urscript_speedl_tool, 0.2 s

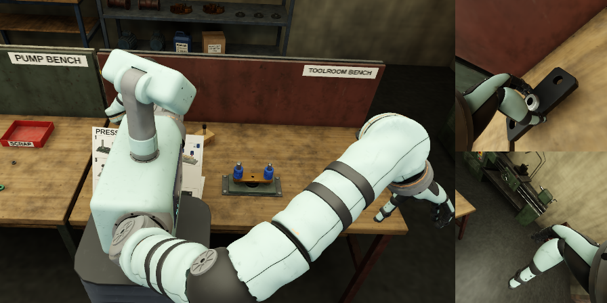R 330 466 363, 0 100 0, 100 0 0, 81, tips 13 -10 103, 18 89 104, 3 90 105. L -437 1040 1278, 0 100 0, 24 0 -97, 46, tips 12 -10 105, 17 -68 106, 3 -69 105. Base. Camera 1083, 3 67 74, 100 -4 0

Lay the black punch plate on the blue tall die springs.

speedl(in_tool([0.000, 0.000, 0.000, 0.00, 0.00, 0.00]), a=5) # right
rq_move(0) # right
set_thumb([0.000, 0.000, 0.000]) # right
set_index([0.000, 0.000, 0.000]) # right
set_middle([0.000, 0.000, 0.000]) # right
speedl(in_tool([0.000, -0.001, -0.003, -0.01, 0.00, -0.09]), a=5) # left
rq_move(156) # left
set_thumb([0.000, 0.000, 0.000]) # left
set_index([0.000, 0.000, 0.000]) # left
set_middle([0.000, 0.000, 0.000]) # left
set_base([0.000, 0.000, 0.00])
